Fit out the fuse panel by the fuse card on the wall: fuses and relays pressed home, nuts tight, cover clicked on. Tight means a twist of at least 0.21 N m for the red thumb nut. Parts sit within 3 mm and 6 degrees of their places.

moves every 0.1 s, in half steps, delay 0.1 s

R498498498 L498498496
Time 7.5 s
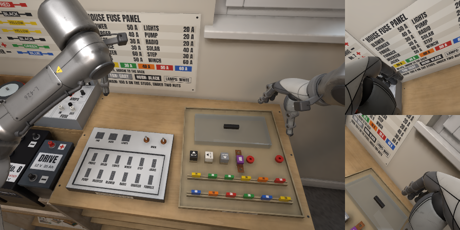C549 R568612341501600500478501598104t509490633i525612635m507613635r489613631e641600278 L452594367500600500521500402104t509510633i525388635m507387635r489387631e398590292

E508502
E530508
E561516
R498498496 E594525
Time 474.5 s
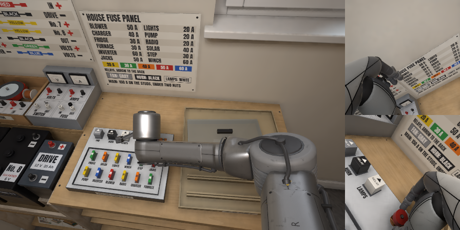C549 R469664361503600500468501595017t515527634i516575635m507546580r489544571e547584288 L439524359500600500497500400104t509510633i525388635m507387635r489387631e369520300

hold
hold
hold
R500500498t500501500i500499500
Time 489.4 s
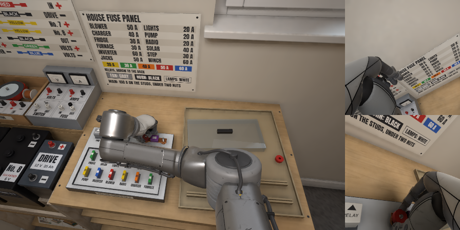C549 R469664362499600499562501578009t516533634i517570635m507547574r489543566e525598288 L439524359500600500497500400104t509510633i525388635m507387635r489387631e369520300

Rt500499500i500500499
Rt500499500i500500499
Rt500498500i500501500
hold
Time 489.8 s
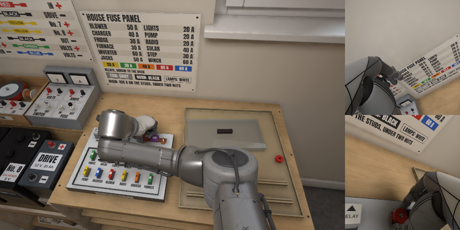C549 R469665362500600499563501577012t516532633i517573635m507547576r489543568e525598289 L439524359500600500497500400104t509510633i525388635m507387635r489387631e369520300

R501498498502494500500
R500496500502460500500
R502496500500422500500
R503496497500402500500t500499500e586462497
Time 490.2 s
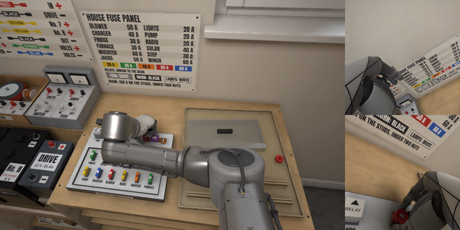C549 R469665362501600499547500588014t515530633i517574635m507547576r489543568e528597288 L439524359500600500497500400104t509510633i525388635m507387635r489387631e369520300

R503496495500398502500m500500501r500500501
R501494496499398502500
R501494498499404502500t500499500m500500502r500500502e551444506
R500494498501438504500t500499500
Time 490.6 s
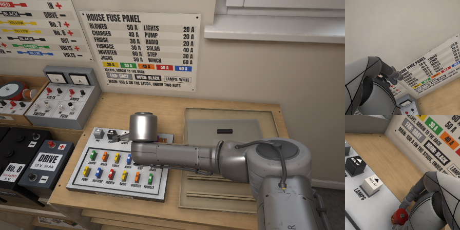C549 R469665361503600500476501597015t515529633i517574635m507547577r489543569e544588287 L439524359500600500497500400104t509510633i525388635m507387635r489387631e369520300

Ri499500500
R500496498499496502500t500499501m500500501
Rm500500502r500500501
Rt501503501i500496500
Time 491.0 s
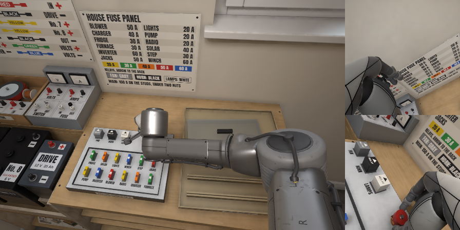C549 R469664361501600500458500591016t515528634i517574635m507547579r489543570e548583288 L439524359500600500497500400104t509510633i525388635m507387635r489387631e369520300

Rt501505500
Rt501505500i500495500
Rt501505500i500501500
Rt500504499i500495499
Rt501512496i502487496m500500497r500500498
Rt502518494i503479494r500500497
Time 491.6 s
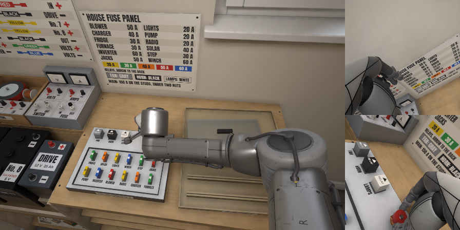C549 R469664361501600500459501591012t515532635i516573636m507547580r489543571e548583288 L439524359500600500497500400104t509510633i525388635m507387635r489387631e369520300

R499500496500506500500t501519494m500500496r500500497
R499500496500540500500t502518494i503480494m500500497r500500497
R499500496500578500500t501518494m500500497r500500497e456550497
R499502496500598500500t501518494m500500497r500500497
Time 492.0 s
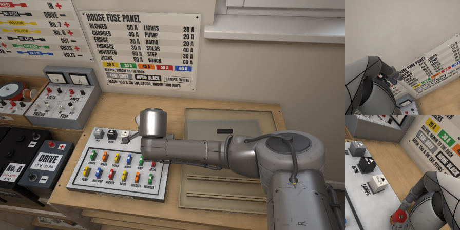C549 R469664361501600500469501595009t516533634i517570635m507547576r489544568e547585288 L439524359500600500497500400104t509510633i525388635m507387635r489387631e369520300

R500502498501602498500t501518494m500500497r500500497e415548507
R500504498501604498500t502518494m500500497r500501497
R500504498500596498500t501514496i501485496r500500498
R501504496499560496500t500505499i500496499m500500501r500500501e427518506
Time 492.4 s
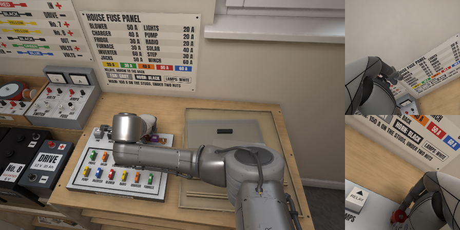C549 R469664362500600500540501591009t516533634i518570635m507547572r489544564e533596288 L439524359500600500497500400104t509510633i525388635m507387635r489387631e369520300

R501504496499524496500t500501500i500501500m500500502
Rt500499500i500501500
Ri500501500r500500501
Rt500499500i500501500
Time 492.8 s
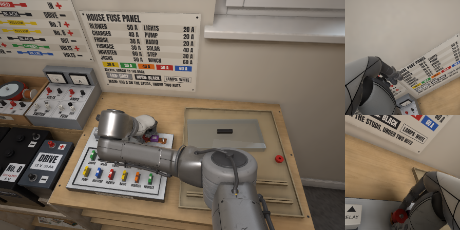C549 R469665362500600499564501577011t516532634i517572636m507547573r489544564e524598288 L439524359500600500497500400104t509510633i525388635m507387635r489387631e369520300

Rt500498500i501503500
hold
Ri500501500
Rt500498500m500500503r500500502
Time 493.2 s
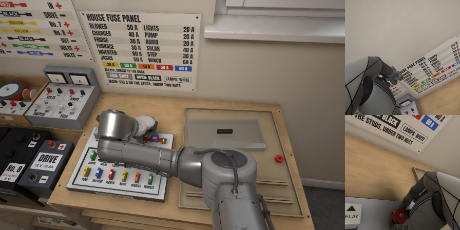C549 R469665362501600499563500577015t515530634i518574636m507547573r489544565e524598288 L439524359500600500497500400104t509510633i525388635m507387635r489387631e369520300

R500496498500494500500t500498500i499500500m500500505r500500504
R500496498500458500500t500498500i499500500m500500505r500500505
R501496498500422500500t500498500i499500500m500500504e576472497
R505496497500402502500r500500502
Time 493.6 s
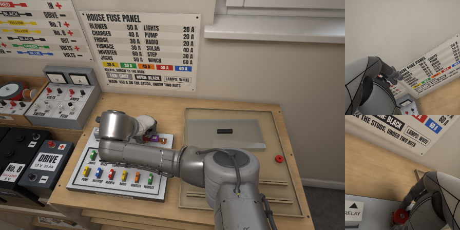C549 R469665362501600499554500584017t515528634i517574636m507547578r489544569e527597288 L439524359500600500497500400104t509510633i525388635m507387635r489387631e369520300

R503494497500398502500r500500501e583456495
R503494497500398502500
R501494498499406502500r500500501
R501494498499440504500e528460505
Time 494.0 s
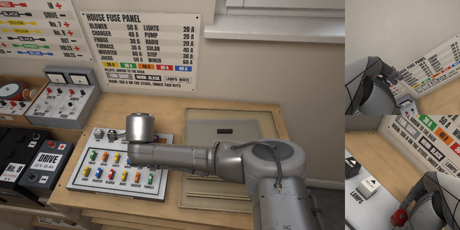C549 R469665361503600500484501599018t515527634i517575636m507547580r489544571e544588288 L439524359500600500497500400104t509510633i525388635m507387635r489387631e369520300

R500494500501476504500
R500496498
Rt500501500i499498500
Rt501504500i500495500
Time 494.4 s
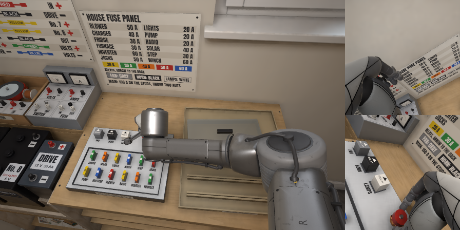C549 R469664361502600501458500591018t515527634i517575636m507547580r489544571e548583288 L439524359500600500497500400104t509510633i525388635m507387635r489387631e369520300

Ri500494500
Rt501504500i500499499
Rt501503500i500499499
Rt501503500
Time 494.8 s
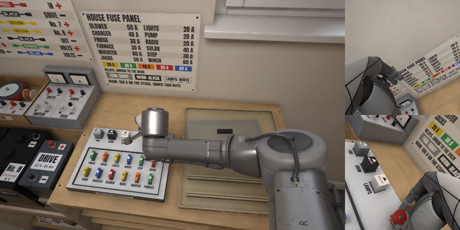C549 R469664361501600500458500591013t515531634i516573636m507547580r489544571e549583288 L439524359500600500497500400104t509510633i525388635m507387635r489387631e369520300

Rt500504499i501491499r500500499
Rt500511497i502483496m500500496r500500497
R500498498500506500500t501517494i503477493
R499500496500542500500t501517494r500500497
R499502496500580500500t501518494m500500497r500500497e456550497
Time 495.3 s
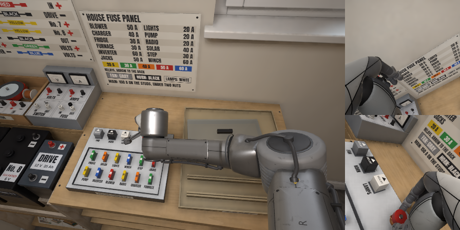C549 R469664361501600500463500593010t516532634i516570635m507547577r489544569e548584288 L439524359500600500497500400104t509510633i525388635m507387635r489387631e369520300

R499502496500598500500t501518495m500500497r500500497
R499502496500602498500t501518495m500500497r500500497
R499502496500602498500t501518495m500500497r500500497e403540508
R501502496500596498500t501514496i503484495
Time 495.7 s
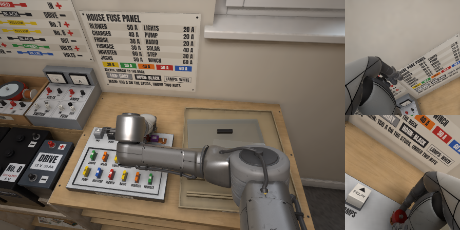C549 R469664362500600499532501595010t516533634i516570635m507548573r489544565e537594287 L439524359500600500497500400104t509510633i525388635m507387635r489387631e369520300

R501502496500562498500t500505499i501495499m500500501r500500501
Rt500500499i500501500
Rt500499500
Ri499500500
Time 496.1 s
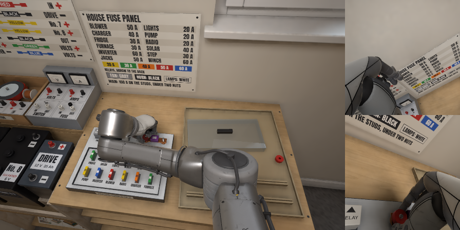C549 R469665362500600499563501577012t515531634i516572635m507547573r489544565e525598288 L439524359500600500497500400104t509510633i525388635m507387635r489387631e369520300

Rt500499500i500501500
Rt500498500i500502500
hold
hold
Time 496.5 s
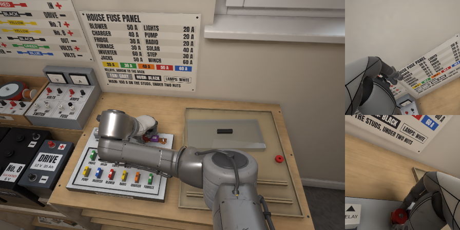C549 R469665362500600499563501577015t515530634i516574635m507548574r489544565e524598288 L439524359500600500497500400104t509510633i525388635m507387635r489387631e369520300

Rt500499500m500500502r500500502
R501498498500494500500t500498500m500499504r500500504
R500498498500460500500m499499504r500500505
R500496498500422500500m499499503e574472500
R503494497502402500500m499500502
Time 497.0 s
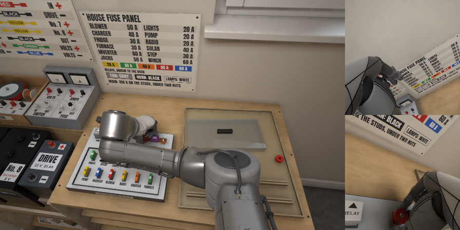C549 R469665362501600499554501584017t515528634i516575635m507547577r489544569e527598288 L439524359500600500497500400104t509510633i525388635m507387635r489387631e369520300

R503494497500398502500t500499501m500501502e583454495
R501494498499398502500m500501502
R501494498500404502500
R501494498501438504500t501503500i500496500r500500501e528462505
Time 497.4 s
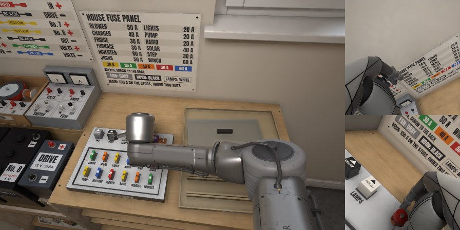C549 R469665361503600499485501599018t515526634i516575636m507547579r489544571e544588288 L439524359500600500497500400104t509510633i525388635m507387635r489387631e369520300

Rt501506500i500495500
Rt501506500i500494500
Rt501505500i500499500
Rt501505500
